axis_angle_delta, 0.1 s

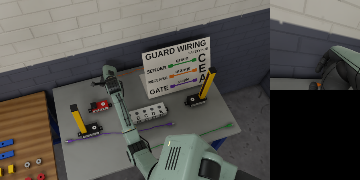R 671 -496 121, 44 -6 -90, 33 -92 22, 17, tips 22 31 129, 23 81 130, 8 52 90, -14 48 80. Base. Camera 98 188 1376, 24 -47 -85, -89 -45 -1

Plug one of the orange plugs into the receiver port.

position: -2.0 -4.6 -3.0; rotation: 0.24 -0.13 -0.96 4.9; gripper: 1.7; thumb: 0.0 0.1 0.0; index: 0.0 0.0 0.0; middle: 0.0 0.0 0.0; ring: 0.0 0.0 0.0
base: 0.0 0.0 0.0
